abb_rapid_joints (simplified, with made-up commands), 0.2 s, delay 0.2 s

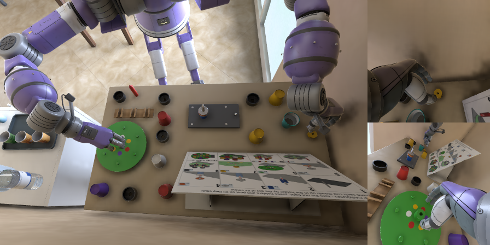R joints 120 71 -86 100 111 -60 -38, 519 -271 80, 0 0 -100, 50 87 0, 50, tips 15 14 124, 24 79 126, 7 79 125, -10 40 66. L joints -37 141 49 69 79 -84 133, 634 412 69, 19 3 -98, 17 -99 0, 38, tips 15 -20 125, 23 -73 126, 6 -73 126, -10 -40 66. Torso joints 312. Camera 782 16 721, -39 -4 -92, 20 97 -13
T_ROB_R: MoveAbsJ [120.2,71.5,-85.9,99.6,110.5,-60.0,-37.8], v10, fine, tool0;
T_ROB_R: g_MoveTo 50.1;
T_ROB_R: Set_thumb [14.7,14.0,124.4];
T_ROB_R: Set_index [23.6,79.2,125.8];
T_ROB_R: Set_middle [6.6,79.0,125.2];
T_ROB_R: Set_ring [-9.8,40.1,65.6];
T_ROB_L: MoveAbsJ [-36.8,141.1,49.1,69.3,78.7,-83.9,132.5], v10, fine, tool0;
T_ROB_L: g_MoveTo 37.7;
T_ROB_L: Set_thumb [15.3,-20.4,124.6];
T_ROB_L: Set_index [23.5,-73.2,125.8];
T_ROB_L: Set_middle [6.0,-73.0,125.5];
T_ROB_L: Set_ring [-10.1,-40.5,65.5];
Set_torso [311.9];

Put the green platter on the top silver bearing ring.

T_ROB_R: MoveAbsJ [115.2,71.5,-86.7,99.5,109.4,-54.6,-39.9], v100, fine, tool0;
T_ROB_R: g_MoveTo 35.7;
T_ROB_R: Set_thumb [14.8,20.7,124.4];
T_ROB_R: Set_index [23.6,70.1,125.8];
T_ROB_R: Set_middle [6.6,71.0,125.2];
T_ROB_R: Set_ring [-9.8,40.2,65.7];
T_ROB_L: MoveAbsJ [-36.8,141.0,49.1,69.4,78.7,-83.9,132.6], v10, fine, tool0;
T_ROB_L: g_MoveTo 38.2;
T_ROB_L: Set_thumb [15.3,-20.5,124.7];
T_ROB_L: Set_middle [6.0,-73.7,125.1];
T_ROB_L: Set_ring [-10.1,-40.5,65.0];
